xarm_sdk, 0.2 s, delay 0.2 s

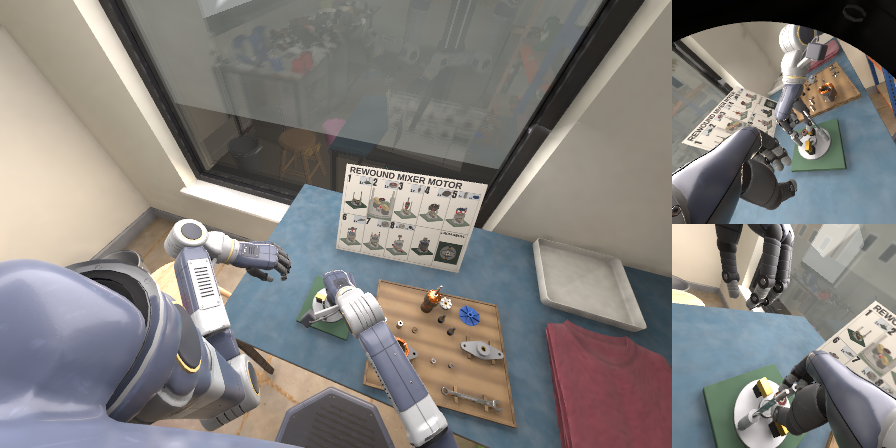R 380 145 78, 4 14 -99, 81 58 11, 9, tips 15 29 124, 15 61 126, 7 44 65, -10 42 57, -22 41 52. L 350 286 154, 10 -18 -98, -46 87 -21, 19, tips 15 -30 125, 21 -64 125, 4 -65 126, -12 -65 122, -28 -67 109. Base. Camera 105 28 765, 60 22 -77, 34 -94 0
right.set_servo_cartesian([380.0, 145.5, 78.3, 173.5, -4.9, 126.3])
right.set_gripper_position(76)
right.move_thumb(15.1, 29.2, 124.2)
right.move_index(15.4, 61.2, 125.7)
right.move_middle(6.6, 44.5, 64.7)
right.move_ring(-9.7, 41.6, 57.3)
right.move_little(-21.7, 41.5, 51.7)
left.set_servo_cartesian([350.0, 286.4, 153.9, -168.1, 0.3, -152.1])
left.set_gripper_position(171)
left.move_thumb(15.0, -29.9, 124.6)
left.move_index(21.0, -64.0, 125.3)
left.move_middle(4.1, -64.5, 125.5)
left.move_ring(-12.4, -65.2, 121.7)
left.move_little(-27.6, -67.4, 109.5)
base.move(0.0, 0.0, 0.0)

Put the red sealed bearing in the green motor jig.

right.set_servo_cartesian([381.0, 146.0, 56.4, 173.3, -4.9, 126.3])
right.set_gripper_position(0)
right.move_thumb(15.7, 37.1, 122.5)
right.move_index(16.3, 53.7, 123.7)
right.move_middle(6.5, 44.3, 64.9)
right.move_ring(-9.8, 41.0, 57.8)
right.move_little(-21.5, 41.5, 51.6)
left.set_servo_cartesian([349.8, 286.3, 154.0, -168.2, 0.3, -152.1])
left.move_thumb(15.1, -29.5, 124.7)
left.move_index(21.0, -64.1, 125.3)
left.move_middle(4.1, -64.4, 126.1)
left.move_ring(-12.5, -65.7, 121.7)
left.move_little(-27.5, -67.3, 109.4)
base.move(-0.1, -0.1, 0.0)
